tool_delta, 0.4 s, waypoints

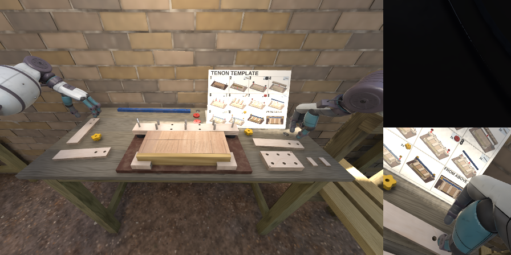R 446 342 425, 0 100 0, 10 0 100, 10, tips 21 36 153, 23 80 155, 9 54 93. L -564 354 590, 1 100 0, -100 1 -8, 68, tips 21 -14 153, 29 -102 155, 6 -102 155. Camera 423, 0 60 80, 100 0 0

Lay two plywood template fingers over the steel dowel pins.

R493501512500500500501t500500500i499500500m500500500 L498503505499500501499t500501500m500500500
